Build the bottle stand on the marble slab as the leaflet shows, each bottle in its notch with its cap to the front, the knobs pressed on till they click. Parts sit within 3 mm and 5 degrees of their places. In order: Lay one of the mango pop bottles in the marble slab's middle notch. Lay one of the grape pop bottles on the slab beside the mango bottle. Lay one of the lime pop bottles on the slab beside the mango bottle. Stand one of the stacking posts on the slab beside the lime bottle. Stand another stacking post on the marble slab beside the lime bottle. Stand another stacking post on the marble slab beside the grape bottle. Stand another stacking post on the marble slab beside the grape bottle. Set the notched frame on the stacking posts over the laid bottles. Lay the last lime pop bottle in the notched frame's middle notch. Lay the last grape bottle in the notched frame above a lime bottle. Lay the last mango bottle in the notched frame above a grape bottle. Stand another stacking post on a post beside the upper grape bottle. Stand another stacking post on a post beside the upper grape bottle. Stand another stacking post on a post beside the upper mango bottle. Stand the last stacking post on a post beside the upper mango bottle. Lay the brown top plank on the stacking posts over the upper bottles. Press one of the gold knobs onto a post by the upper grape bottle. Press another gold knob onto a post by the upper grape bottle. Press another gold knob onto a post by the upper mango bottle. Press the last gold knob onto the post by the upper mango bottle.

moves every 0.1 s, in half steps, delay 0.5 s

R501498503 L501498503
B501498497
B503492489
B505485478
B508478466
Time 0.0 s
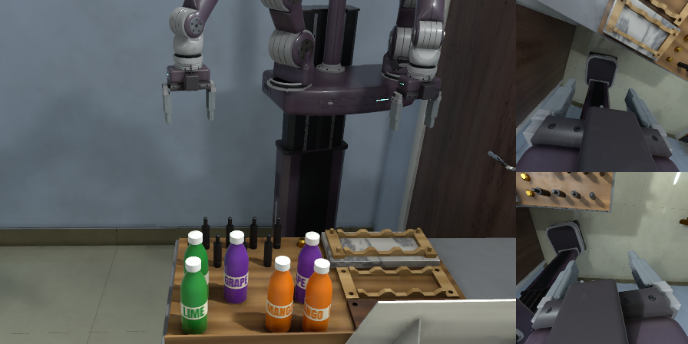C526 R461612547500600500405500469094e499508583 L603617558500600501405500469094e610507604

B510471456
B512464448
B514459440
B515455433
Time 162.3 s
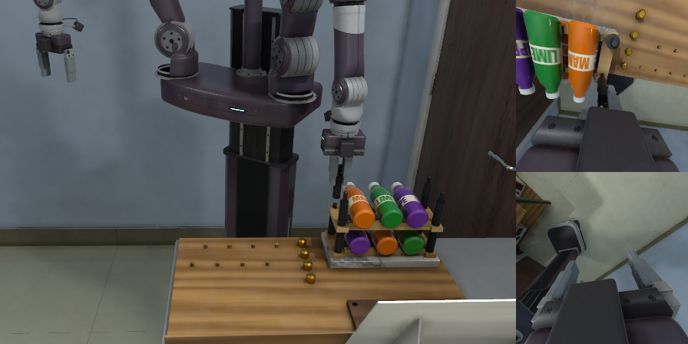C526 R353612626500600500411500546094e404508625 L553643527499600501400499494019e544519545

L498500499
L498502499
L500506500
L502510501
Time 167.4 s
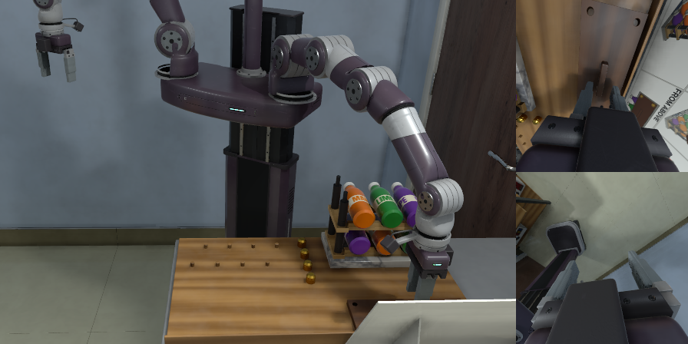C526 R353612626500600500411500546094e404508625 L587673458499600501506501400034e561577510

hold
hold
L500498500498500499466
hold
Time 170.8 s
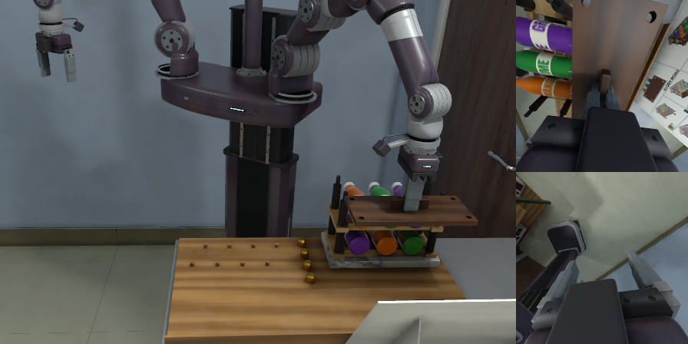C526 R353612626500600500411500546094e404508625 L584634489499600500506500400014e558526531

L499536537
L500540515
L499532502
L501516498
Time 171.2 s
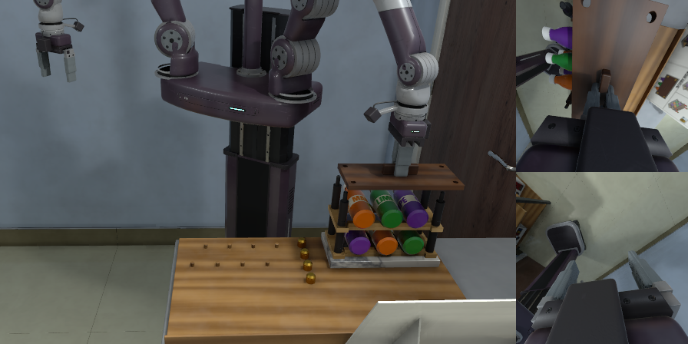C526 R353612626500600500411500546094e404508625 L583625507499600500506500400014e554514545

hold
hold
hold
hold
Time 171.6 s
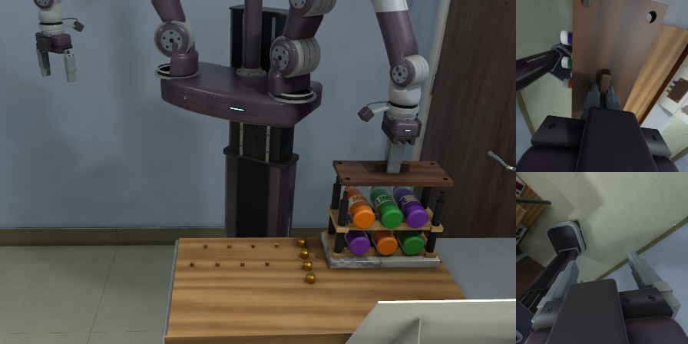C526 R353612626500600500411500546094e404508625 L582630519498600501506502400014e556515547

hold
L500502500499500502500
L500506500
L499508502
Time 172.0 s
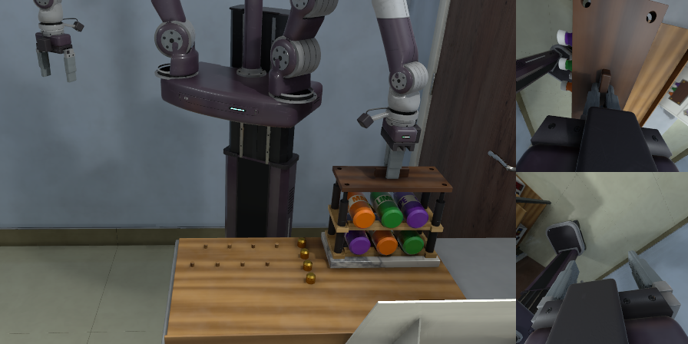C526 R353612626500600500411500546094e404508625 L582632518499600502506502400014e557516546

L499508502
L500508500
L502508501
L500508500
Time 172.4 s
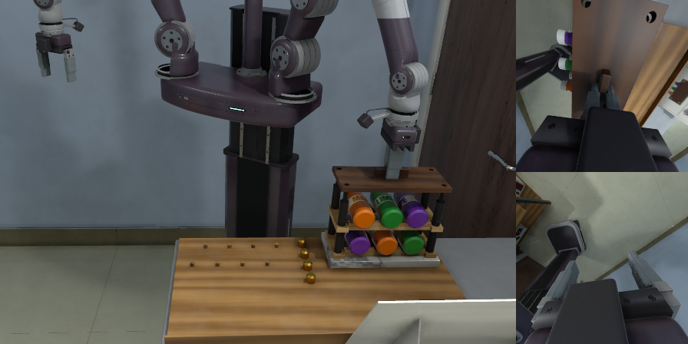C526 R353612626500600500411500546094e404508625 L582633518498600501506501400014e557516546

L500508500
L499508502
L499508502
L499508502
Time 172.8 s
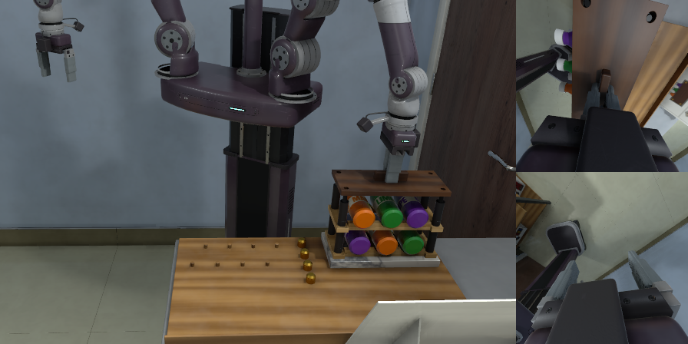C526 R353612626500600500411500546094e404508625 L582635518498600501506501400014e558518545

L500508500
L500510500
L499508502500500500515
hold
